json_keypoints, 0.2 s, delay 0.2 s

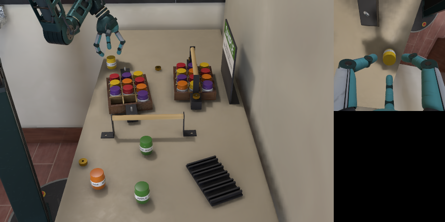R 366 239 926, 0 0 -100, -74 68 0, 65, tips 0 -41 152, 35 20 152, -36 21 152. Base. Camera -4 -1166 1632, 34 74 -59, 91 -42 -1
{"arm": {"points": [365.3, 239.3, 1045.9, 397.1, 210.1, 926.1, 334.3, 267.7, 925.7], "thumb": [0.0, -40.7, 151.9], "index": [35.5, 20.5, 152.2], "middle": [-35.6, 20.5, 152.1]}, "base": [0.0, 0.0, 0.000]}

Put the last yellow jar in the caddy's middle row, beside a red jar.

{"arm": {"points": [365.9, 240.7, 1025.1, 394.8, 214.3, 905.3, 337.9, 266.3, 905.0], "thumb": [0.0, -36.7, 151.9], "index": [31.4, 18.5, 152.2], "middle": [-31.6, 18.5, 152.1]}, "base": [-0.2, 0.0, 0.001]}
